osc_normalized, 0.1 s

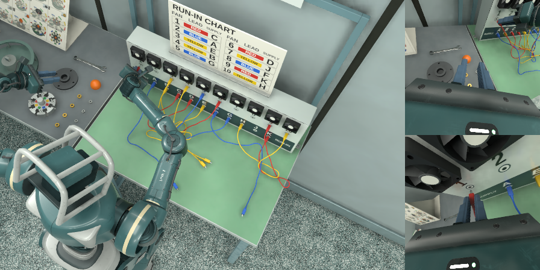R 632 172 153, 71 36 -61, 0 -87 -50, 11. L 414 416 211, 76 -38 -53, -45 -89 0, 24. Base. Camera -130 -476 1593, 39 16 -90, 47 -88 4

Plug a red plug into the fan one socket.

[0.024, 0.001, -0.002, 0.000, 0.000, 0.000, 1.00, 0.000, 0.000, 0.000, 0.000, 0.000, 0.000, 0.56, 0.000, 0.000, 0.000]
